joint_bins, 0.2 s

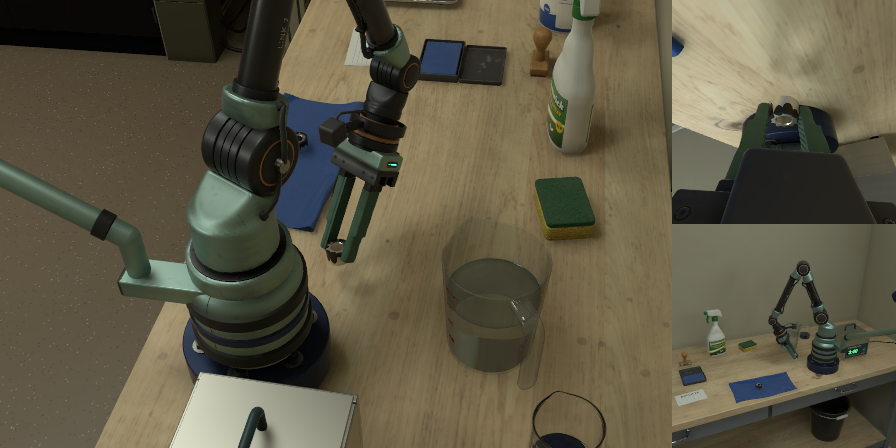R joints 27 19 139 54 10, 140 -72 63, -47 24 -85, -58 -81 9, 28. Camera -598 -287 825, 70 21 -69, 22 -97 -7

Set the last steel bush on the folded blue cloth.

94 137 111 137 136 56
